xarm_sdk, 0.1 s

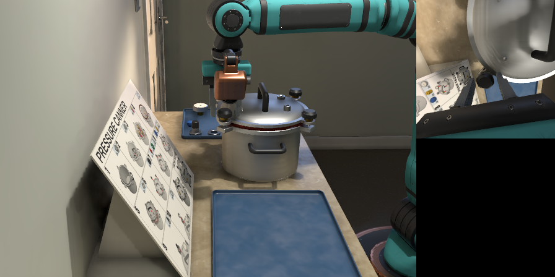R 680 72 1050, 1 0 -100, -100 2 -1, 47. Camera 820 1115 1439, -9 -91 -40, -100 9 0
arm.set_servo_cartesian([680.2, 72.1, 1050.1, -179.7, -0.2, -91.2])
arm.set_gripper_position(363)

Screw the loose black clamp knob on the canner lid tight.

arm.set_servo_cartesian([680.2, 72.3, 1050.3, -179.8, -0.2, -51.4])
